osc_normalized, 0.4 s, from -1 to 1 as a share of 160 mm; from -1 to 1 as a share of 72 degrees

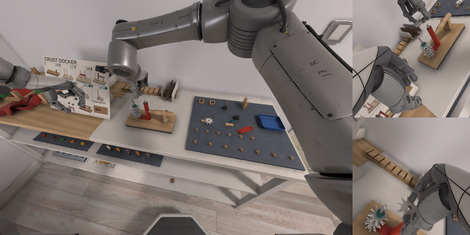R 629 178 191, 8 9 -99, 99 -13 6, 17, tips 15 24 124, 19 66 126, 7 48 68, -11 46 60. L 511 407 203, 0 0 -100, -78 62 0, 30, tips 15 -28 135, 26 -74 136, 7 -74 135, -11 -44 71. Base. Head 0 46. Camera 136 4 532, 70 0 -72, 0 -100 0

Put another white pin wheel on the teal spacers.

[0.030, 0.201, -0.026, -0.015, 0.012, 0.110, 0.96, 0.000, 0.000, 0.000, 0.000, 0.000, 0.000, 0.000, 0.000, 0.000, 0.000, 0.000, 0.000, 0.000, 0.000, 0.000, 0.000, 0.000, 0.000, 0.43, 0.000, 0.000, 0.000, 0.000, 0.000, 0.000, 0.000, 0.000, 0.000, 0.000, 0.000, 0.000, 0.000, 0.000, 0.000, 0.000, 0.000]
